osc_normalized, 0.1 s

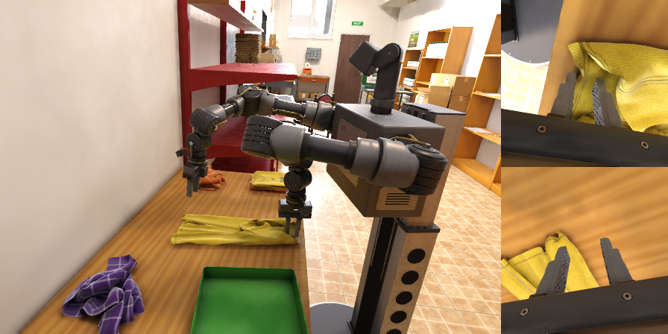R 653 -177 897, 14 -3 -99, -37 -93 -3, 40. L 286 -4 819, 0 0 -100, 100 -9 0, 22. Base. Camera 526 892 1414, -8 -93 -36, -100 7 4

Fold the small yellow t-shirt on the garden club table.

[0.001, 0.000, 0.000, 0.003, 0.014, -0.028, 0.28, 0.001, 0.006, 0.038, 0.000, 0.000, 0.000, 0.59, 0.000, 0.000, 0.000]
